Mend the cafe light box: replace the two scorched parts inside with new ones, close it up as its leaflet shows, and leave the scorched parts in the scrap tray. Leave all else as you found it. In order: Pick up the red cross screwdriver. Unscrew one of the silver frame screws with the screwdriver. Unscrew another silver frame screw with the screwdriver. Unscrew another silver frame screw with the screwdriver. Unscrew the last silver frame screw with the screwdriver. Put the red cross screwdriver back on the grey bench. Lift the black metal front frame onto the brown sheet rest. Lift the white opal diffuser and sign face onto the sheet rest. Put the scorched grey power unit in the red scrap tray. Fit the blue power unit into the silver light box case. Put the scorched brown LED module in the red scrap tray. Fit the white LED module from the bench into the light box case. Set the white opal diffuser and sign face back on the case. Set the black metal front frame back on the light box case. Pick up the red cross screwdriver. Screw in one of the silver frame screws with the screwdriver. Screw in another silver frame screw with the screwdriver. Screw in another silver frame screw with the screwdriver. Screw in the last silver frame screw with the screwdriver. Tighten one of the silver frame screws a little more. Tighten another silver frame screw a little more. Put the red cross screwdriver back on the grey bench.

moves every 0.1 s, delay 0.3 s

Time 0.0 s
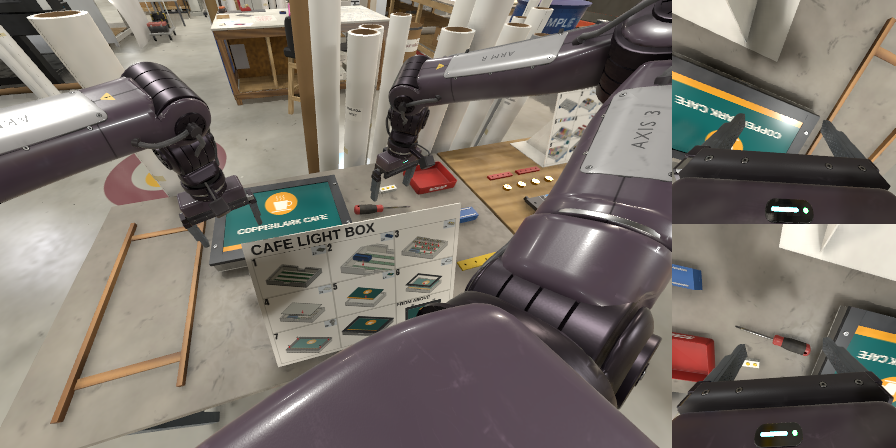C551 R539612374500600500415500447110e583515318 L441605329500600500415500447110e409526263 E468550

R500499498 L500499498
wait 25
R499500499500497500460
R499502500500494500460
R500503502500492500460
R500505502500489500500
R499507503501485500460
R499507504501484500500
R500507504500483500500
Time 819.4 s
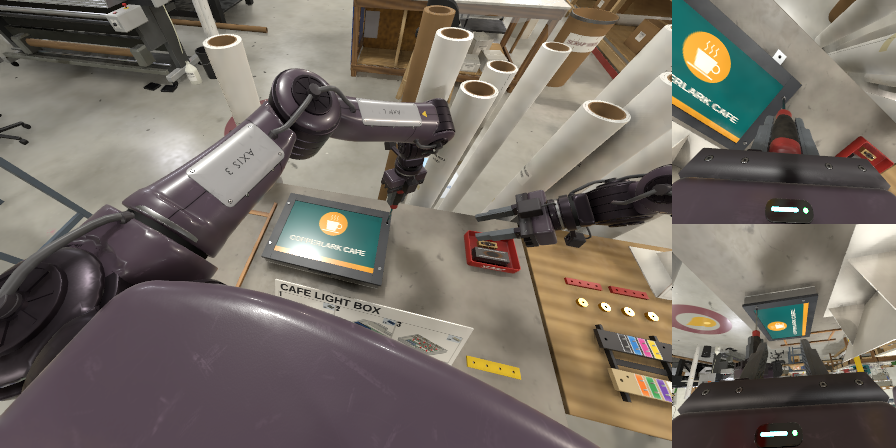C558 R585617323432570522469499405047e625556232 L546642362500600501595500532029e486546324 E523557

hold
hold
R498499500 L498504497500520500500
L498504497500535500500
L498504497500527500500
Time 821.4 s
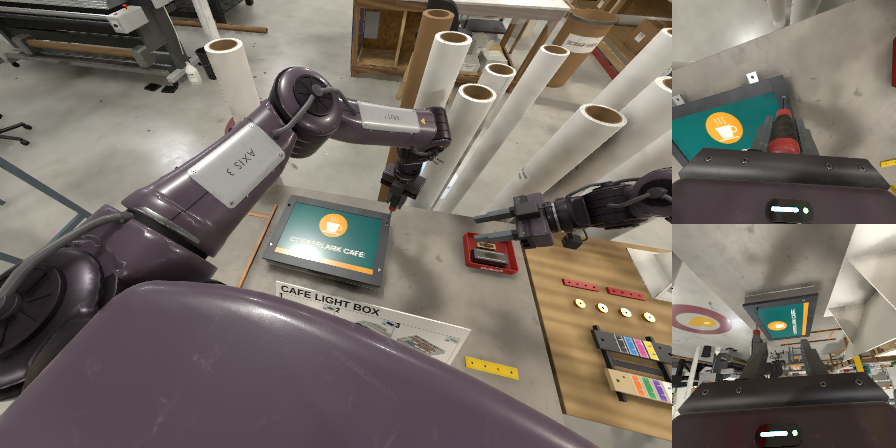C558 R585618323432571522469499405047e626556232 L546643362500600501577501436029e486545324 E523557

L498503497500516500500
L498503497500526500500
L498503497499520500500
hold
hold
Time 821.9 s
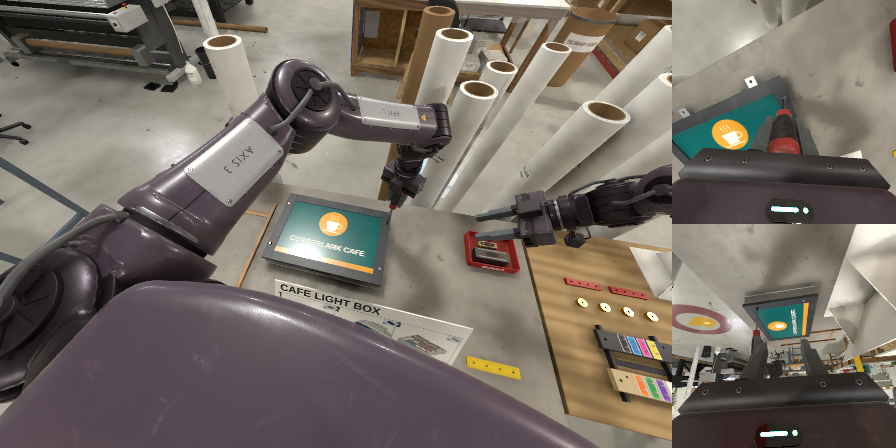C558 R585617323432570522469499405047e625556232 L546643362500600501566501425029e486543324 E523557

L499502498500502499500
L499500497500501499500
L499496498
L499491498499500499500
L499484498
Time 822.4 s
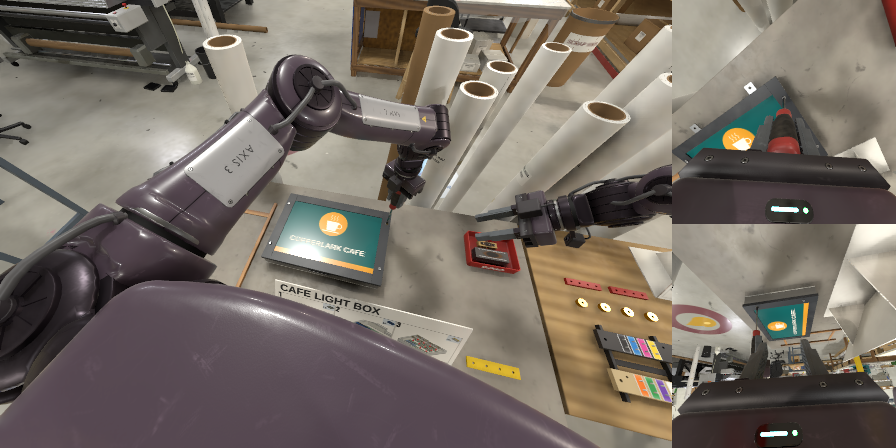C558 R585617323432570522469499405047e625556232 L546642362499600501560501420030e486543324 E523557

L499478498
L496487495500496500500
L496497493500491500500
L495500491500483500500
L494500489500476500500
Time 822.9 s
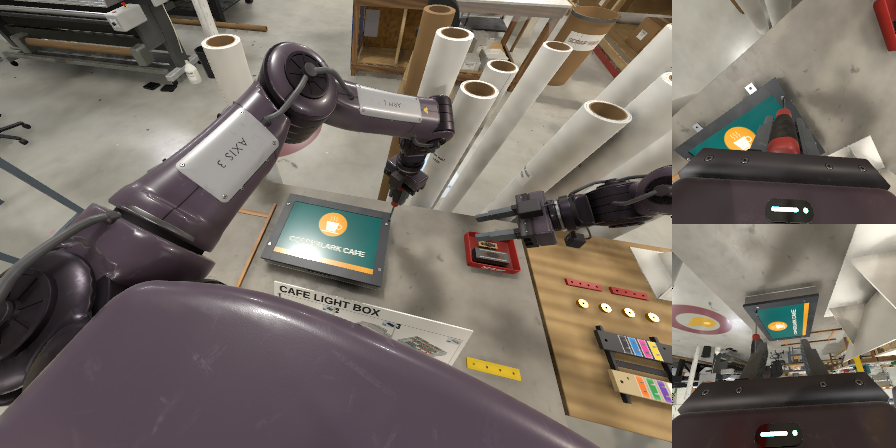C558 R584617322432570522469499405047e625556231 L546637361500600500560500420030e484539324 E523557

L494499485500469500500
L492498480500462500500
L491499476500455500500
L491499475499451500500
L491499475499449500500e491504503
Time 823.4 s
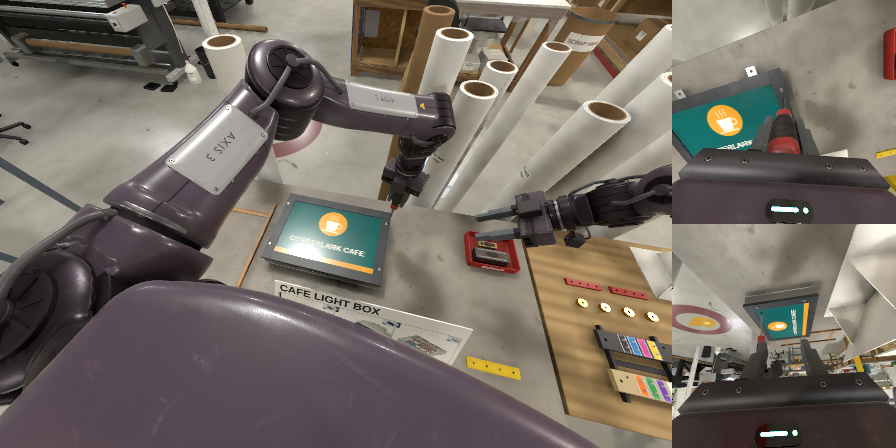C558 R584617322432570522469499405047e625556231 L544637355500600500589500454030e477541327 E523557

L492500475500448500500e495495501
L492500474500448500500e496494501
L492500475500449500500e497494501
L492502475499449500500e497499501
L492502475499449500500e497500501
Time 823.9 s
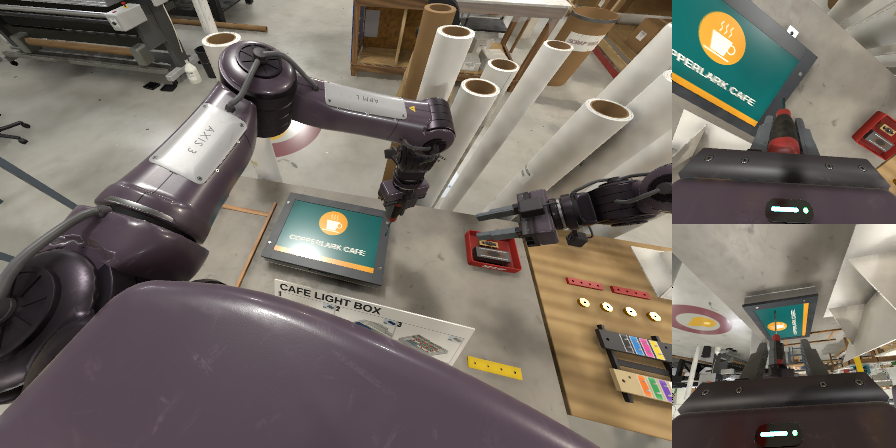C558 R585616322432570522469499405047e625555231 L541636342500600501589499545030e471541330 E523557

L491503475500448500500e497500500
L491503476500449500500e497502501
L492503477500453500500e498504501
L494502480500458500500e500500500
L494502483500465500500
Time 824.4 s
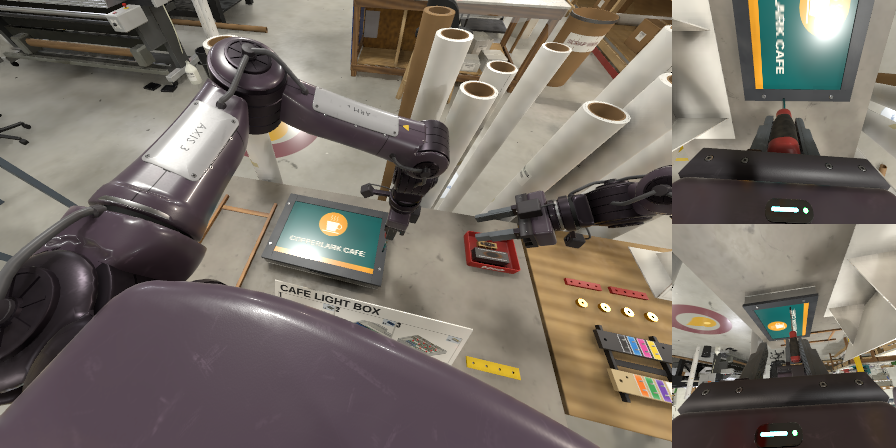C558 R585616322432570522469499405047e625556231 L536638327500600501504499600030e468540331 E523557

L495500486500472499500
L495501490500480499500
L496500494499488500500
L498499496499494500500
hold
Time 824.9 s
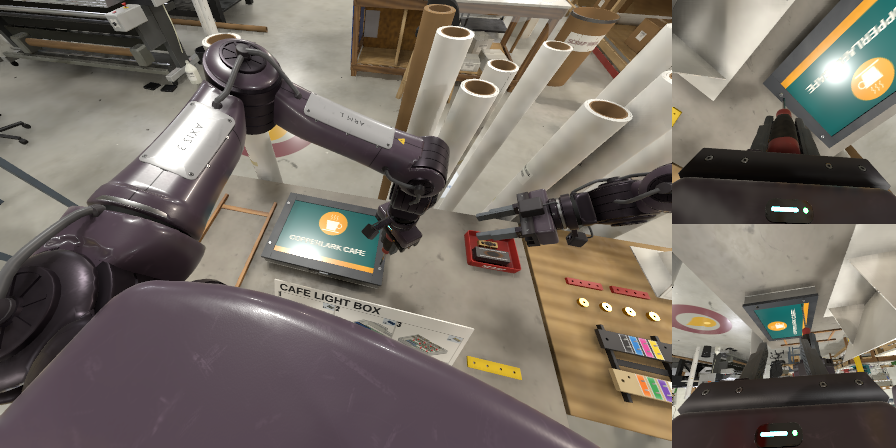C558 R585616322432570522469499405047e625556231 L534638319500600501448499586030e466542331 E523557

hold
hold
hold
hold
L499500500
hold
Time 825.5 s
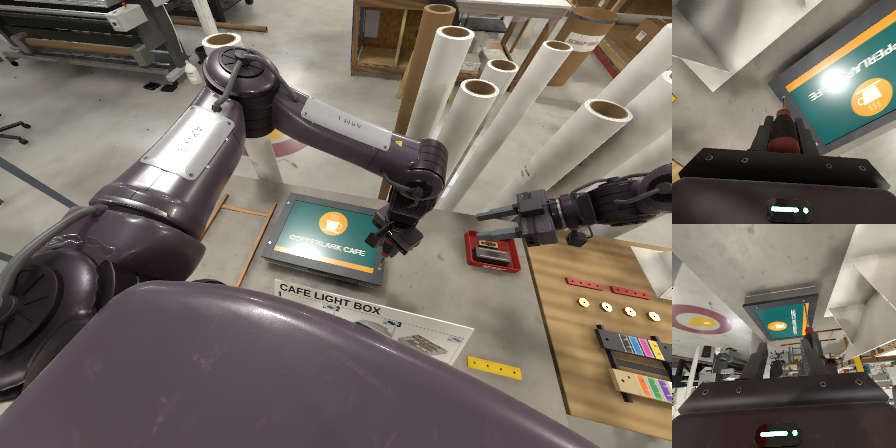C558 R585616322432570522469499405047e625556231 L534638318500600500442500581030e466543331 E523557

L499499500
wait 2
L499500499
L499502499
L499504499e505499499
L500504499
L500504499
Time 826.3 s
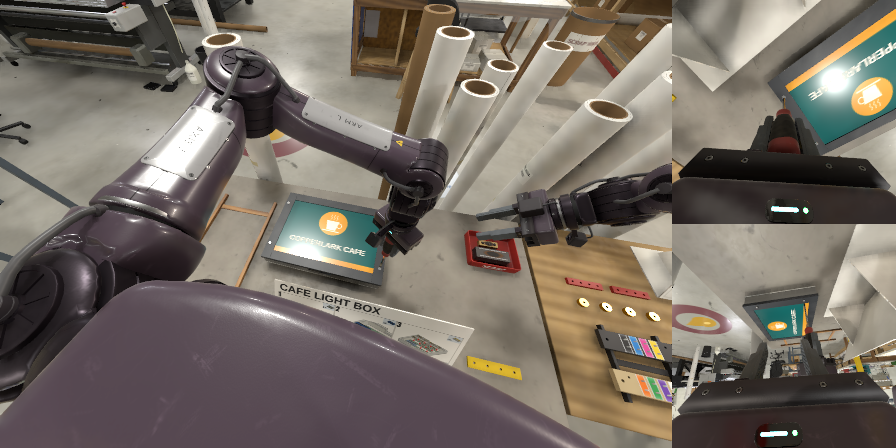C558 R585616322432570522469499405047e625556231 L534639318500600500442500581030e467543331 E523557

L498505499
L498503499
L499503499500501500500
L499504499500507500500
L499504500500514500500
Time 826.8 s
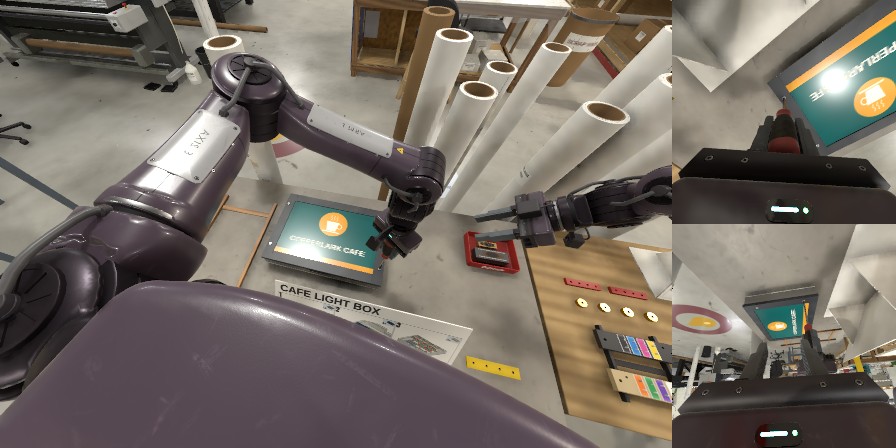C558 R585617322432570522469499405047e625556232 L535643318500600500442500581030e468545331 E523557

L499503500500523499500
L498503500500533500500
L498502500500542500500e506489497
L498502500500549500500
L499502499501552500500
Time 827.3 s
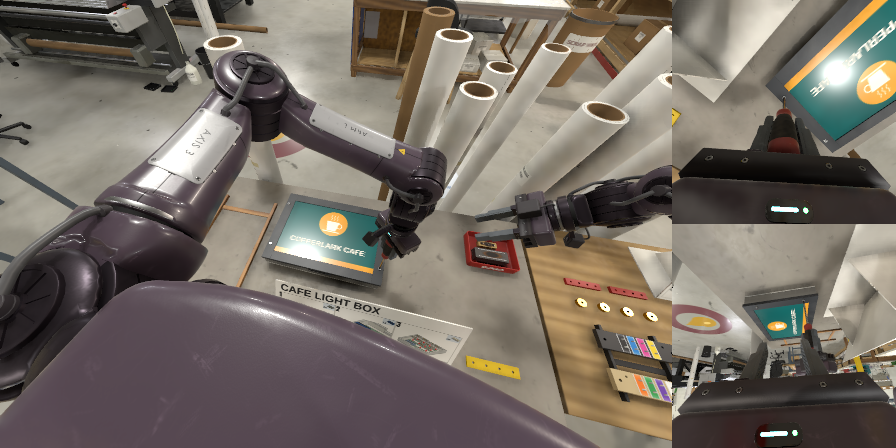C558 R585617323432570522469499405047e625556232 L535643319500600500466500594030e469543331 E523557

L499503499501551499500e509487495
L499503500501546499500
L499503500501539499500
L499503500501529499500
L499502500501519499500
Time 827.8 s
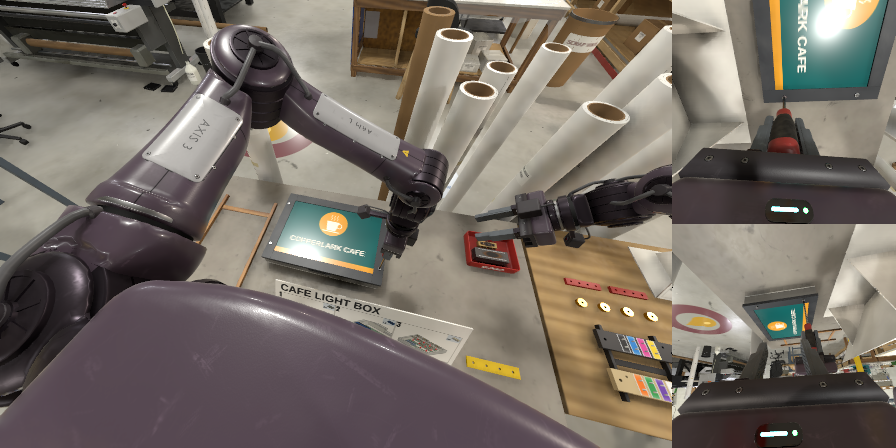C558 R585617323432570522469499405047e626556232 L535643319500600499553501585030e472535329 E523557

L499502500501510499500
hold
hold
L499502500501516499500
L499502500501530499500e506491495
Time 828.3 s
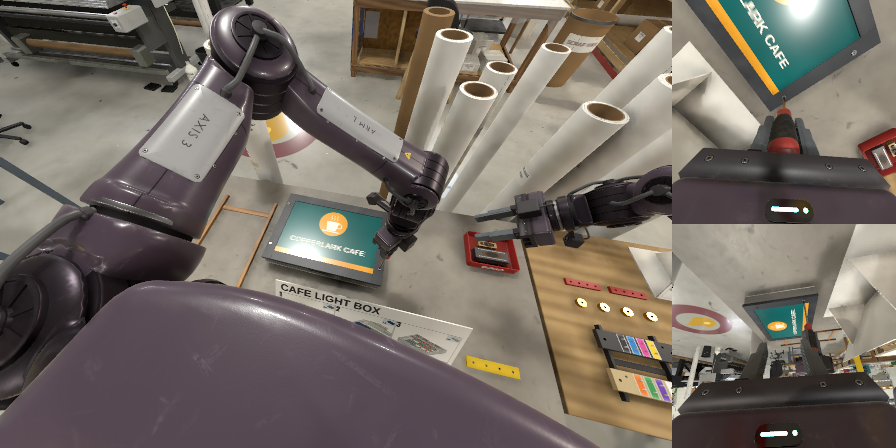C558 R585618323432570522469499405047e625556232 L535643318499600499581501559029e473533328 E523557

L499502500501535499500
L499502500501533499500
L499502500501521499500
hold
L499502500501503498500
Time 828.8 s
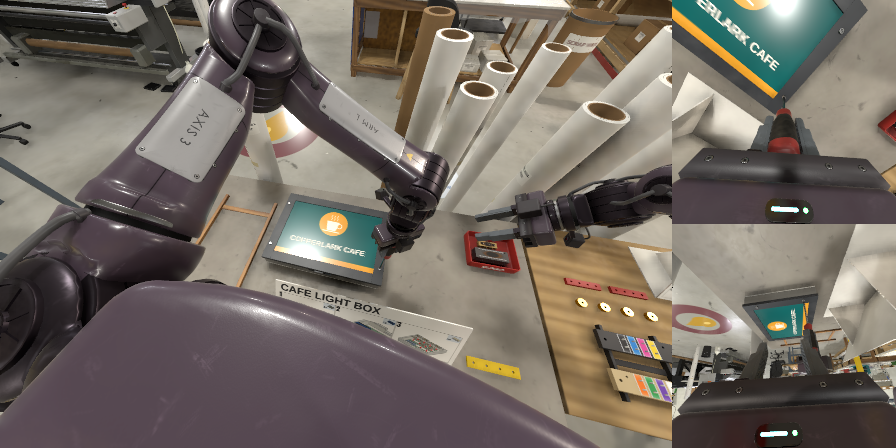C558 R585617323432570522469499405047e626556232 L535643319499600499598501517029e476529326 E523557

hold
hold
L500502500501523499500e506494495
L500502500501545499500
L500502499501552499500e506494495
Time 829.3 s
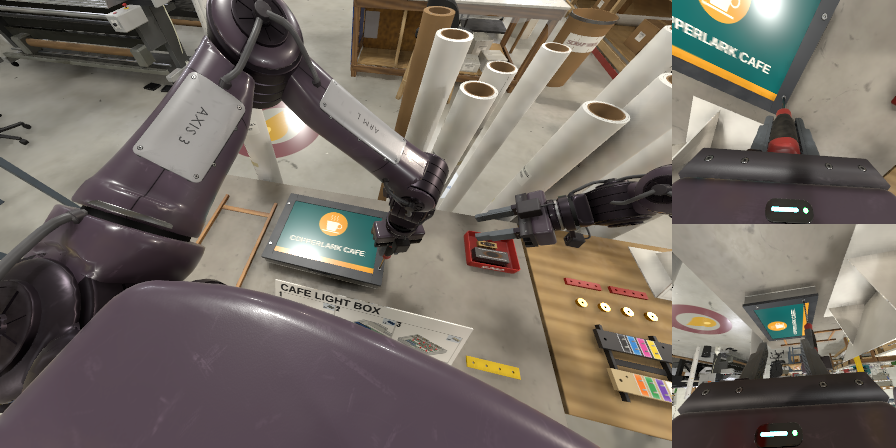C558 R585617323432570522469499405047e626556232 L535643318499600499599501511029e475528326 E523557

L500502499500549499500
L500502500500532498500
L500502499500513498500
L500502499
hold
